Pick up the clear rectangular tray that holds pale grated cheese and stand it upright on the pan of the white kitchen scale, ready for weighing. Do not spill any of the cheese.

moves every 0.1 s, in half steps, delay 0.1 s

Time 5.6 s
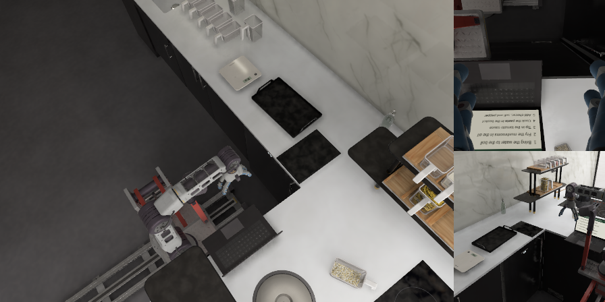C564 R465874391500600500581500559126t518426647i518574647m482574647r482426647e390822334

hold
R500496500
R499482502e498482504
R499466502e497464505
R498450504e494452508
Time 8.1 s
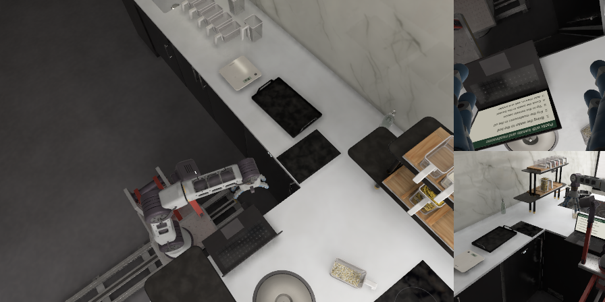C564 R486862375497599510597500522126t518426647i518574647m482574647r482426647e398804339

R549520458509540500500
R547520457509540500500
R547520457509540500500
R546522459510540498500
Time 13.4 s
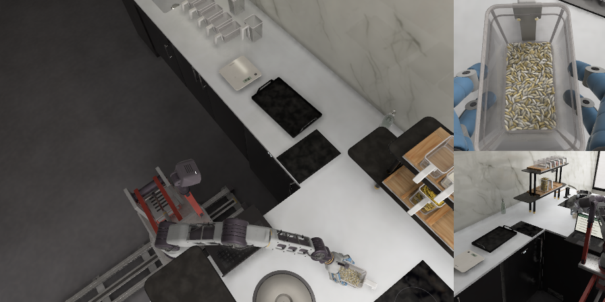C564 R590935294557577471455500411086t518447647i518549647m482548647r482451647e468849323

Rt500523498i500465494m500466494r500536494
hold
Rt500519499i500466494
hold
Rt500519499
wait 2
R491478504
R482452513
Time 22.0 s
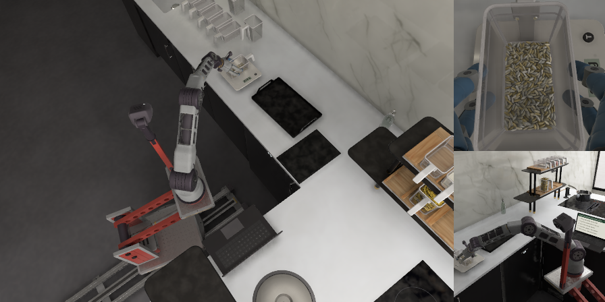C564 R461929609552577538559500419085t518448647i518549647m482547647r482450647e411851497

R495492497t500491500i500510500m500511500r500491500
R489482492t500491500i500511500m500512500r500489500
R477464484t500489500i500511500m500511500r500489500
R469452477t500491500i500511500m500511500r500489500
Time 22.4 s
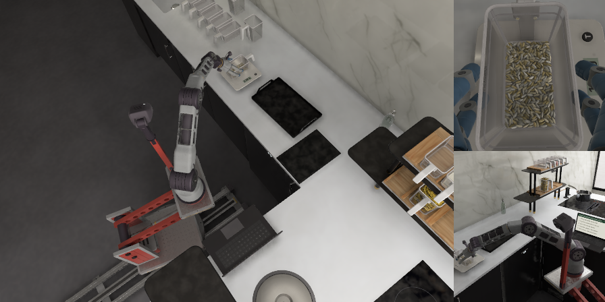C564 R460927608552577538559500419103t518439647i518558647m482558647r482441647e410850496

R458434469t500493500i500509500m500509500r500492500
R450426463t500497500
R448422462
R450428465
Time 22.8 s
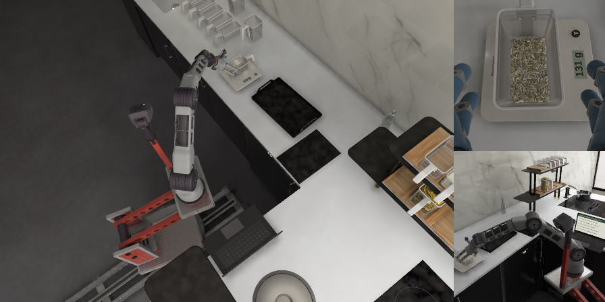C564 R452915602552576538559500419125t518429647i518571647m482570647r482430647e406839489

R463444472
R472458481
R485480490
hold
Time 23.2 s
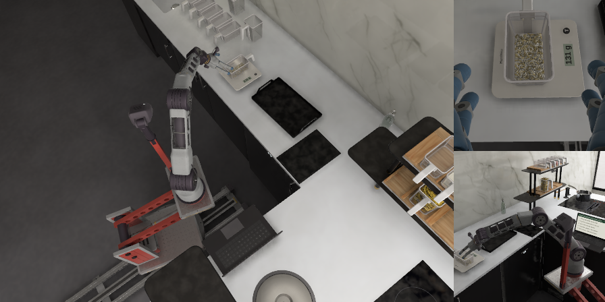C564 R444903596552576538559500419126t518429647i518571647m482571647r482430647e402831482

R500498500
hold
hold
hold
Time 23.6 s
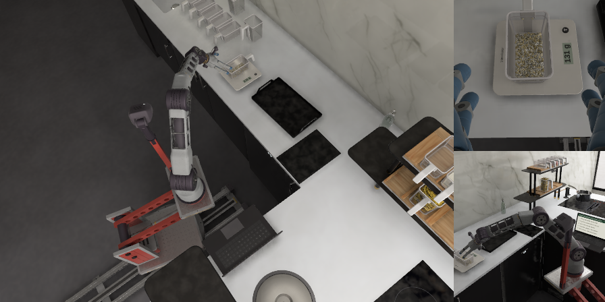C564 R443902596552577538559500419126t518429647i518571647m482571647r482430647e401830481

hold
hold
hold
hold
